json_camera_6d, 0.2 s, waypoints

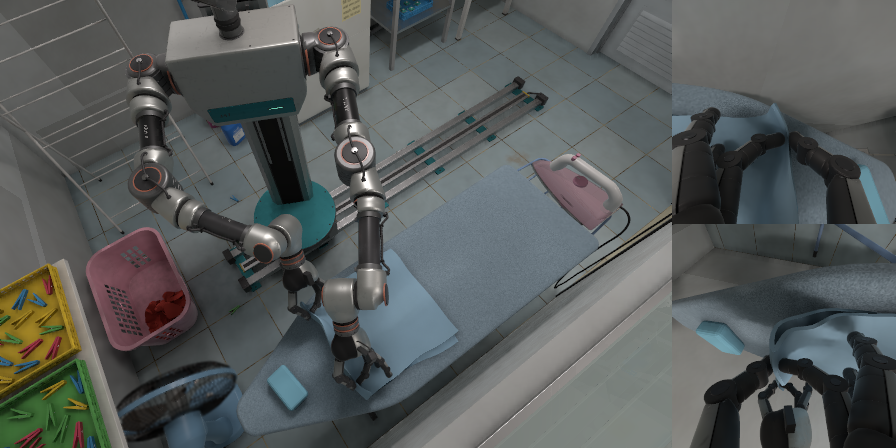R -64 230 977, 27 89 35, 75 -43 50, 0, tips 0 -16 144, 23 77 145, 0 1 139, -23 78 145. L 50 379 889, 17 94 29, -87 28 -41, 1, tips 0 12 143, 23 -78 145, 0 -6 141, -23 -77 145. Base. Camera 1913, -7 -47 -88
{"right": {"position": [-0.064, 0.230, 0.977], "rotation": [-0.603, -0.128, 0.788, 0.750, -0.428, 0.505], "gripper": 0.000, "thumb": [0.000, -0.016, 0.144], "index": [0.023, 0.077, 0.145], "middle": [0.000, 0.001, 0.139], "ring": [-0.023, 0.078, 0.145]}, "left": {"position": [0.050, 0.379, 0.889], "rotation": [0.473, 0.186, -0.861, -0.865, 0.281, -0.415], "gripper": 0.001, "thumb": [0.000, 0.012, 0.143], "index": [0.023, -0.078, 0.145], "middle": [0.000, -0.006, 0.141], "ring": [-0.023, -0.077, 0.145]}, "base": [0.000, 0.000, 0.000]}

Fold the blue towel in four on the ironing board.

{"right": {"position": [-0.062, 0.226, 0.973], "rotation": [-0.603, -0.127, 0.788, 0.750, -0.427, 0.505], "gripper": 0.000, "thumb": [0.000, 0.013, 0.128], "index": [0.023, 0.078, 0.144], "middle": [0.000, -0.027, 0.121], "ring": [-0.023, 0.078, 0.145]}, "left": {"position": [0.051, 0.375, 0.885], "rotation": [0.473, 0.185, -0.861, -0.865, 0.281, -0.415], "gripper": 0.000, "thumb": [0.000, -0.014, 0.128], "index": [0.023, -0.078, 0.145], "middle": [0.000, 0.025, 0.121], "ring": [-0.023, -0.077, 0.145]}, "base": [0.000, 0.000, 0.000]}
